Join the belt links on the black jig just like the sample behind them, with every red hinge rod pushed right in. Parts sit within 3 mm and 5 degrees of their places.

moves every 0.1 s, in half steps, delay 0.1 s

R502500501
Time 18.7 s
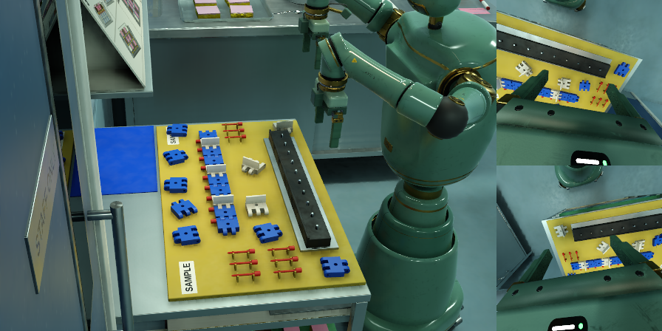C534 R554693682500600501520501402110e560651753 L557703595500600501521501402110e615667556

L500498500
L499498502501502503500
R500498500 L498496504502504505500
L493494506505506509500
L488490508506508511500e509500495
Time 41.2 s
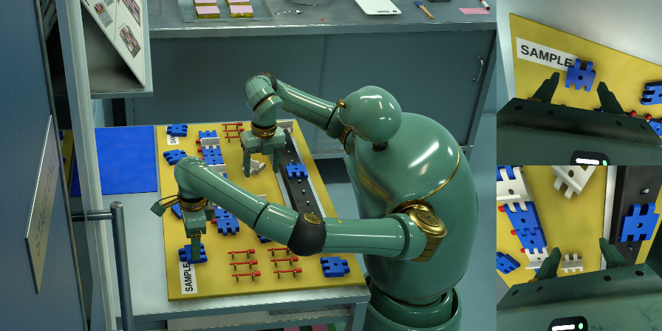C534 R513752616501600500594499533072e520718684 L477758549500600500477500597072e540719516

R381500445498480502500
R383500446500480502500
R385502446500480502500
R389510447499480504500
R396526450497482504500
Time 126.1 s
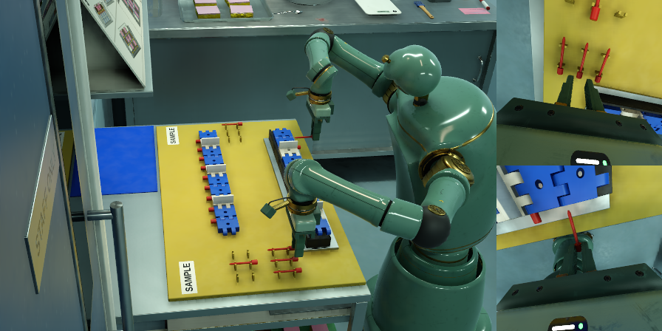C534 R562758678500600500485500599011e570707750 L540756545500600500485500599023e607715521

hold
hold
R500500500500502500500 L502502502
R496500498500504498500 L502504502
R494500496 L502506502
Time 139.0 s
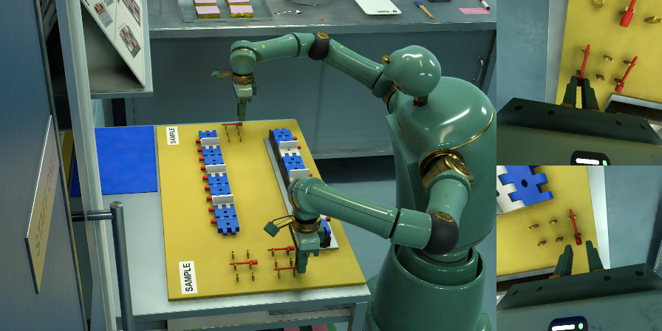C534 R505758708500600500485500599026e567709745 L542758536500600500484500599011e611717519

L526422541
L543432568
L556456590
L564480603
L569494609
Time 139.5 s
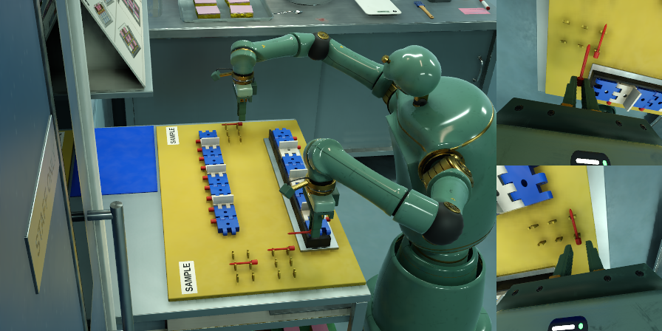C534 R505758708500600500485500599026e567708745 L553744555499600499484501599011e613712520

L569500611
L569500611502502498500e482486511
L569500611
L566500601
L554502586
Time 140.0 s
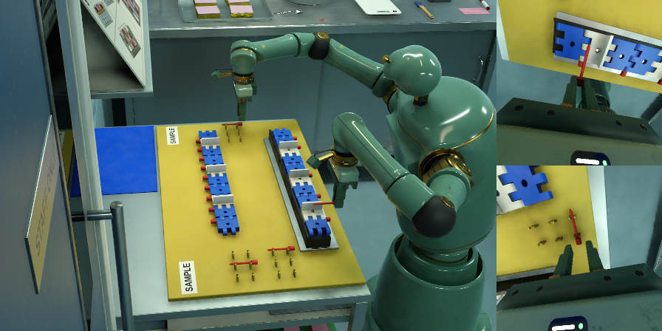C534 R505758708500600500485500599026e567708745 L571744582499600498485501599011e607708523

L537502562504500498500
L523504533
L511518514
L506538504
L502548502
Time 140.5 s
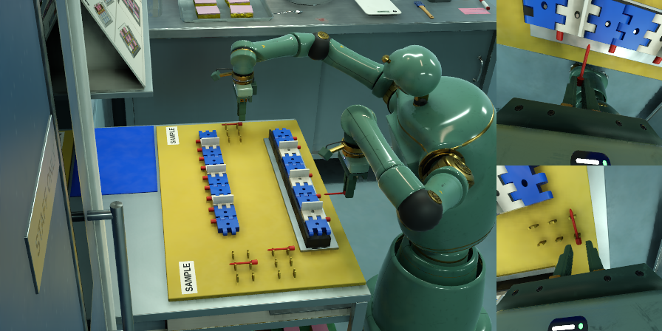C534 R505758708500600500485500599026e567708745 L576750591500600500485500599011e602709526

L502548500
L502536500
L502518500
hold
hold
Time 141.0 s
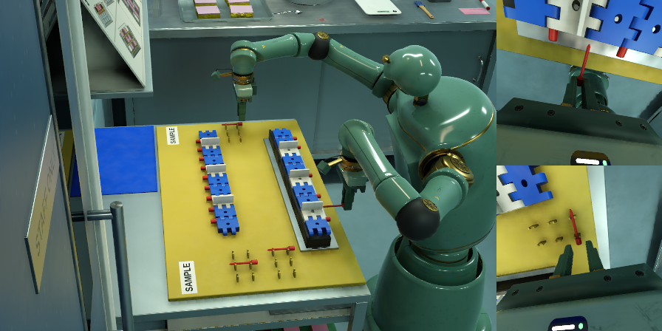C534 R505758708500600500485500599026e567708745 L576756591500600500485500599011e601713525

L500498500
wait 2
L500500500
L496500498500500502500
L492500498
L490500498500500502500
L490500500
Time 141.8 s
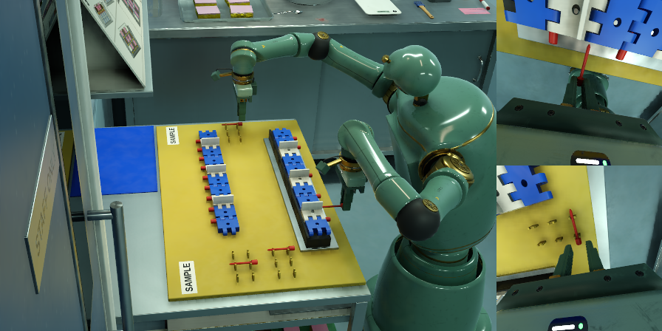C534 R505758708500600500485500599026e567708745 L575756591500600500485500599011e601713525

L490500498
L490498498
L490498498
L490498500
L490500500
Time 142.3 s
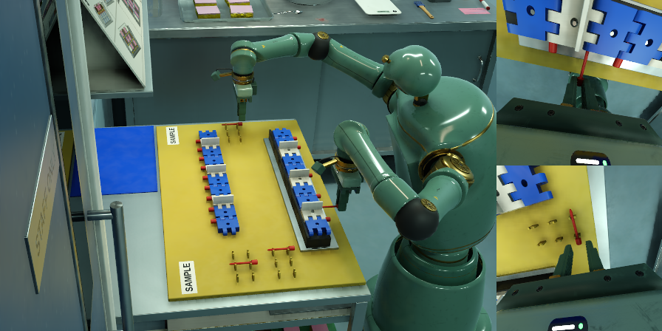C534 R505758708500600500485500599026e567708745 L572756590499600500485500599011e601713525

L490500498
L490498498
L490498500
L490498500
L488498497
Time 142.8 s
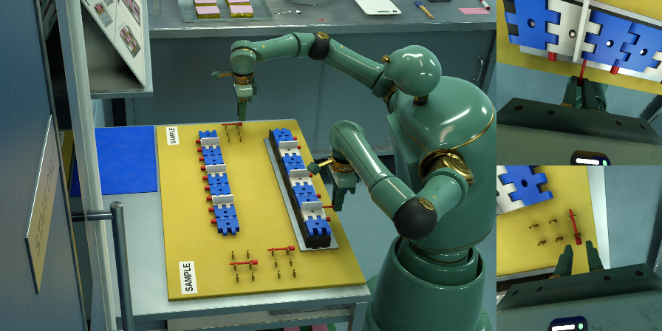C534 R505758708500600500485500599026e567708745 L569756590499600500485500599011e600713526

L490498498
L490500498
L490500498
L490498500
L490498500
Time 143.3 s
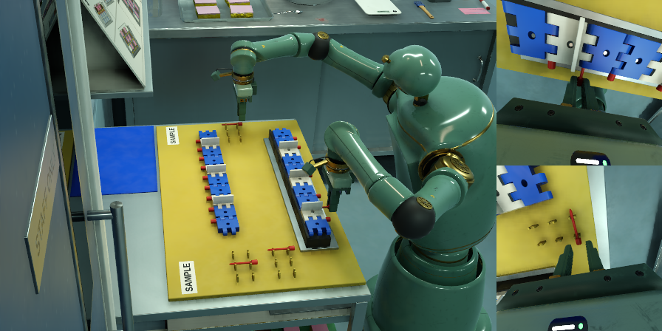C534 R505758708500600500485500599026e567708745 L565756589499600500485500599011e599713526

L490498498
L490500498
L490500500
L490498500
L490498498
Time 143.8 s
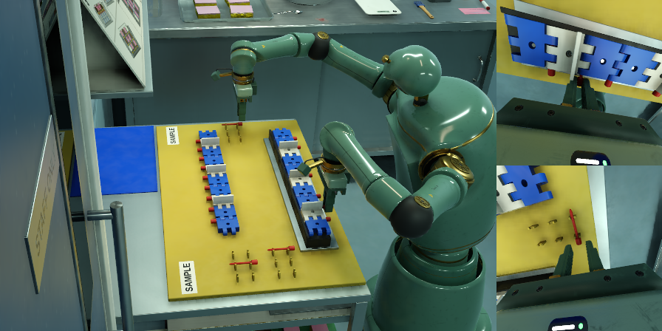C534 R505758708500600500485500599026e567708745 L562756589499600500485500599011e598713527

L490498498
L492498500
L496498500
hold
hold
